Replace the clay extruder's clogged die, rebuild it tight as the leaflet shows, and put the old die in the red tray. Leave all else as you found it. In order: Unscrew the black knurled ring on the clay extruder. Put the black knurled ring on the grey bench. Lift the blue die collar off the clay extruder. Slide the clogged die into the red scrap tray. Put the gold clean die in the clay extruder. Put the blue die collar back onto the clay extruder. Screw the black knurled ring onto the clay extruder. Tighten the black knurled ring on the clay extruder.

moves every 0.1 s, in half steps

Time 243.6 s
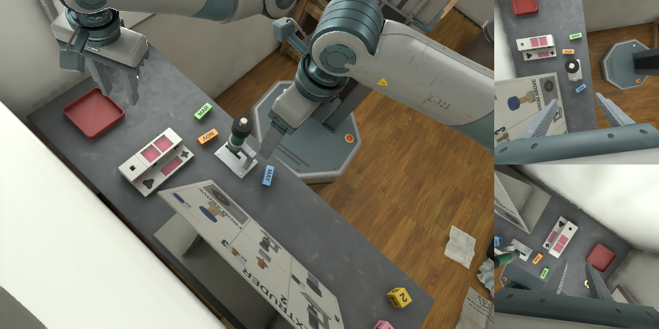C566 R463641333500600500405500530044e531600378 L542631312500600501567500574094e624563287

hold
hold
hold
L502498502498502500500
L501498504498506500497
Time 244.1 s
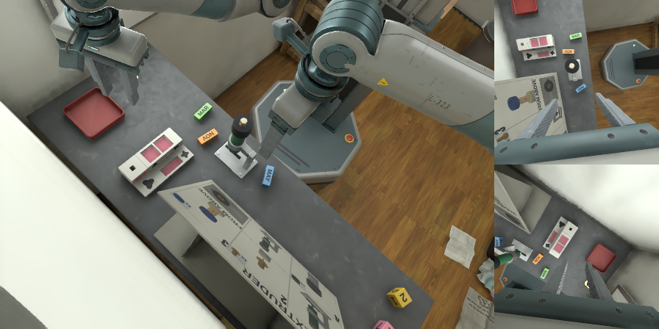C566 R463641333500600500405500530044e530601379 L542631312500600501567500574094e623563287

L499498504500512500500
R502498502 L499498506500520500500
L497498507500528500500
L497498507500534500500
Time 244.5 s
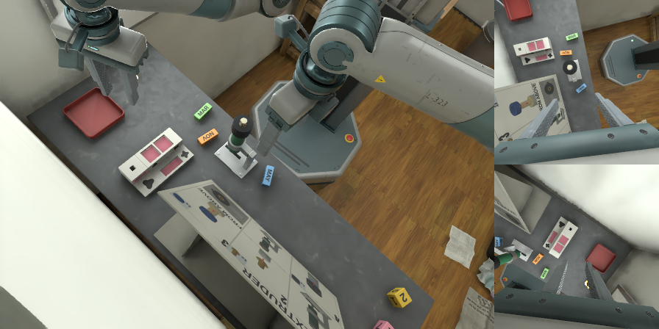C566 R462641333500600499405500530044e529601379 L542631312500600500573500569091e623563288

L495498507500540500500
L493500507500544500497e488488504
L491500509500546500500
L489500510500546500500
